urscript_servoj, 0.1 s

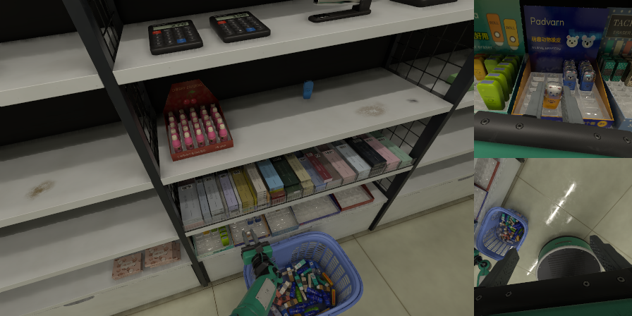R joints 91 9 -72 79 -93 107 -111, 613 29 849, 0 0 -100, 0 -100 0, 110. L joints -7 46 -28 63 -64 -52 -47, 440 711 342, 66 72 -19, 71 -69 -15, 24. Torso joints 379. Camera 29 471 1234, 61 39 -69, 48 -88 -7
servoj([1.5819, 0.1627, -1.2637, 1.3813, -1.6209, 1.8757, -1.9301]) # right
rq_move(0) # right
servoj([-0.1297, 0.8074, -0.4969, 1.1037, -1.1120, -0.9038, -0.8257]) # left
rq_move(198) # left
set_torso([0.379])

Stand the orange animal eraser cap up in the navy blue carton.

servoj([-0.1268, 0.8056, -0.4985, 1.0969, -1.1141, -0.9000, -0.8209]) # left
rq_move(211) # left
